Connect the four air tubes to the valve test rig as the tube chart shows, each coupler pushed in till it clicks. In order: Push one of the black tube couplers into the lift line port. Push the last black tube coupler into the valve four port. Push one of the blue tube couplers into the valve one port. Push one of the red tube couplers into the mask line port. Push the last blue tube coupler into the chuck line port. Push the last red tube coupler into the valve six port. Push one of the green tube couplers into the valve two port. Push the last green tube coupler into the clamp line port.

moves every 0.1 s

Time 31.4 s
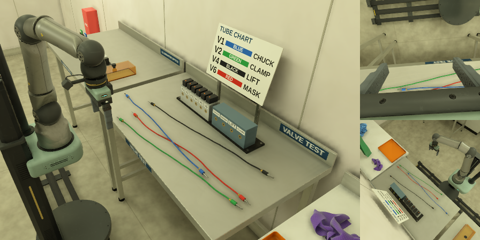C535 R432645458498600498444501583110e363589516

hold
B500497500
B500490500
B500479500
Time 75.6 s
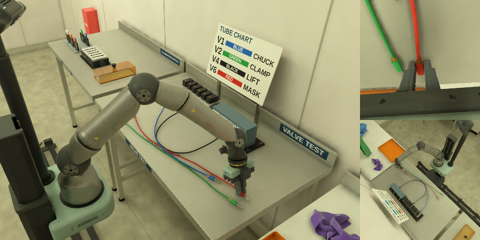C535 R553719446514597481580500560013e469614455

R488478528500484500500
R487482532500482501500
R486485533500482501500
R486488534500482500500
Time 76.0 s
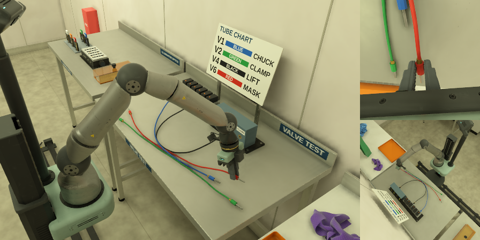C535 R548711459518597485561501579013e460607456

R486490535500482500500
R486492535500482500500
R486493535500482501500
R486493536500482501500
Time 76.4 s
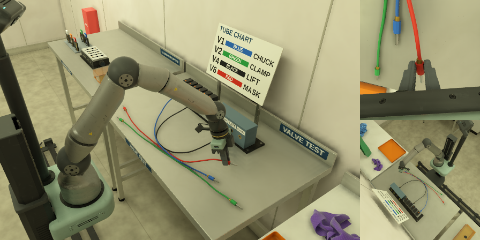C535 R541707475522597490537501593013e454603458

R487495536501482500500
R487496536501483500500
R488497537500483500500e497498501
R489498538500482500500
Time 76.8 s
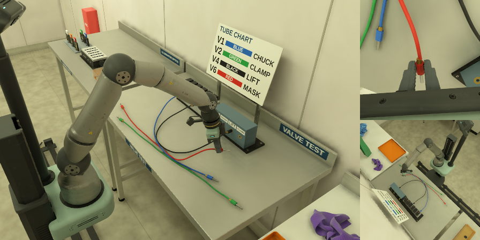C535 R535705491523597497510501599013e451601460

R490499536500482500500
R490500537500482500500
R490501538500482500500
R492502538501482500500
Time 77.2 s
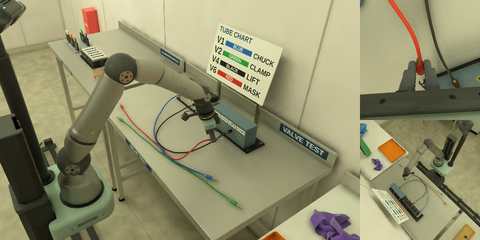C535 R531705508523597503482501598013e452602462

R494503538501482500500
R497505538500482500500
R500507538500482500500
R506509535500484500500
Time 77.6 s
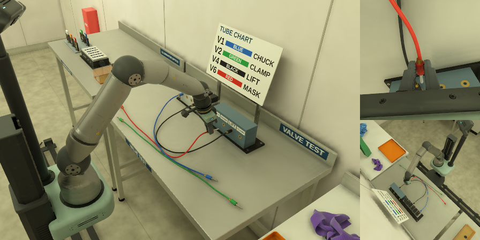C535 R530707524521597510455501590013e457606466

R511510531500486500500
R514510524
R514508515501498500500
R508504507
